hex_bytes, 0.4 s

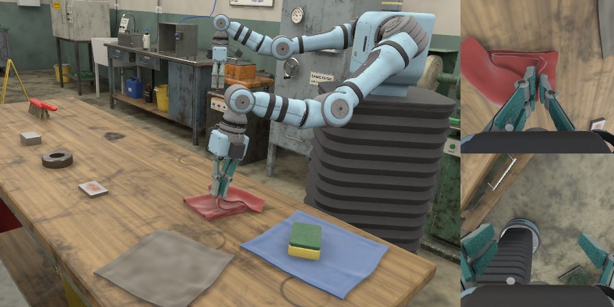R -29 277 1535, 0 100 0, 4 0 100, 120. L -8 420 899, -17 98 -5, -82 -17 -55, 5. Camera 484, 2 34 94, 100 -5 0

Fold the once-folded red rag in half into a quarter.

8008008008008008000007F98498617FB82780BF79
